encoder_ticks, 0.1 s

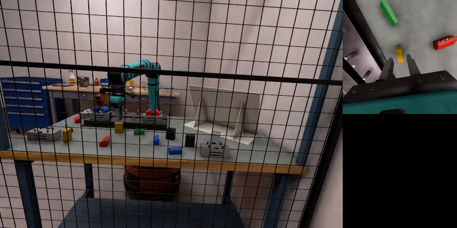R joints 23 7 92 0 82 84, 672 -264 85, 0 0 -100, 96 -29 0, 35. Base. Camera 1563 -170 346, -95 20 -25, 19 98 6
2314,2123,3090,2049,2976,2998,35,0,0,2048

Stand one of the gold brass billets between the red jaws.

2314,2124,3092,2049,2974,3000,35,0,0,2048
